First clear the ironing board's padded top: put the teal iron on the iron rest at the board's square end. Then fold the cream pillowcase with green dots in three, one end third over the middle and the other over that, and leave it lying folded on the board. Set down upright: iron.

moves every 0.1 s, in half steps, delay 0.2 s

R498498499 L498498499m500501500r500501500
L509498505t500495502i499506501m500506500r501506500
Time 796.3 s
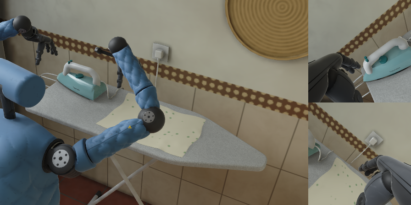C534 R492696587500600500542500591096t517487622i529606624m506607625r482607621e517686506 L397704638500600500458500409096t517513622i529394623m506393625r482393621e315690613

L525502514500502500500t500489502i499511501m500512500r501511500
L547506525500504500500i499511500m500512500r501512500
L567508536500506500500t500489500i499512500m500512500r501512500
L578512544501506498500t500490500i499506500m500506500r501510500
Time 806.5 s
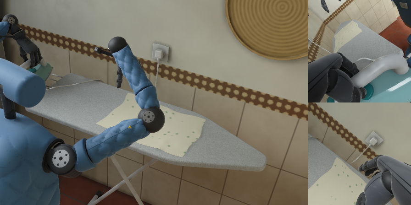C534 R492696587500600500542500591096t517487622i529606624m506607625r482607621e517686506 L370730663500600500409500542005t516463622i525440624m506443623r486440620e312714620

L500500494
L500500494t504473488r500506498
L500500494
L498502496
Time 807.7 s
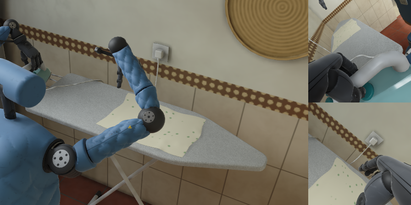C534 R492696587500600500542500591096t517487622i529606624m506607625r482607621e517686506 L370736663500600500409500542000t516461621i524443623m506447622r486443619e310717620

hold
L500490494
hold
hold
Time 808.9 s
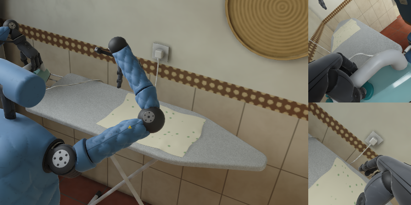C534 R492696587500600500542500591096t517487622i529606624m506607625r482607621e517686506 L370736663500600500409500542005t516463621i525439624m506446622r486441619e310718619

Lt500520502i502480500m500480502r499484501
Lt500517502i501485501m500480502r499484501
Li501493500m500490501r499488501
Lm500496501
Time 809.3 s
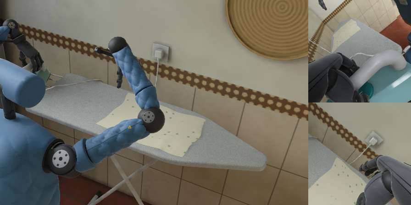C534 R492696587500600500542500591096t517487622i529606624m506607625r482607621e517686506 L370735663500600500409500542040t516480623i526422624m506426623r485427620e310718619

hold
hold
L500494497i500500501
L500480497
L500462497
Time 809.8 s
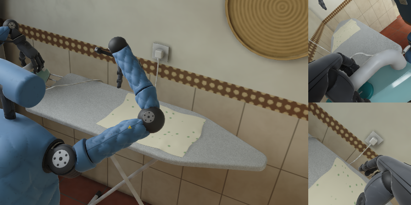C534 R492696587500600500542500591096t517487622i529606624m506607625r482607621e517686506 L370735663500600500409500542052t516487624i527419624m506419625r484419621e310718619

L500442497
L500428497
L500424497
L498430496
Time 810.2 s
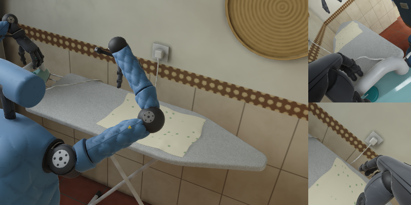C534 R492696587500600500542500591096t517487622i529606624m506607625r482607621e517686506 L370726663500600500409500542052t516487624i527419625m506419625r484419621e313714620

L498456496
hold
L500498497
hold
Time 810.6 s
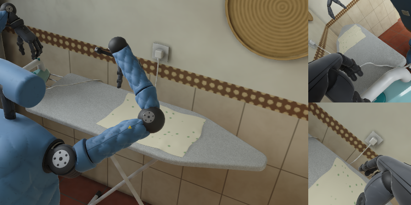C534 R492696587500600500542500591096t517487622i529606624m506607625r482607621e517686506 L370715663500600500409500542052t516487624i527419625m506419625r484419621e319706620

hold
hold
hold
L498498499
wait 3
R500504506501494498500t500505501i499495501m500494500r500495500 L516496485t501498500i500501500m500501500r500502500
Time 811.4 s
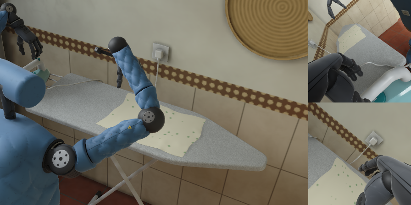C534 R492696587500600500542500591096t517487622i529606624m506607625r482607621e517686506 L370715663500600500409500542052t516487624i527419625m506419625r484419621e319706620

R500512516501486498500t500511502i499489501m500489500r501489500 L536496470t501490499i500505499m500503499e502500501
R500522524500478497500t500510501i499488501m500488500r501488500 L558496457t501497500i500501500m500501500
R501528533501474496500t500512500i499488500m500488500r501489500 L573494446t500502500i500501500m500501500
R500532540504470495500t500511500i499489500m500488500r501488500 L583494440
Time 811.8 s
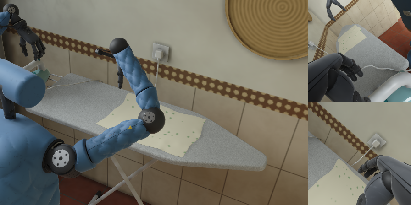C534 R492698590501600500535500594086t517495624i528597625m506599625r483598621e518687507 L375715659500600500409500542044t517482623i526422625m506421624r484420621e319706620

R500534543504466495500t500512500i499489500m500488500r501488500 L589496437
R502534541504466495500t500506500i500498500m500499500r501494500 L589502437t500501500
R500534540502466494500t501521498i499490499m500495499r500495500 L587506435e537500506
R499534541502466494500t500503500i500496500m500495500r500496500 L586512437e540500505
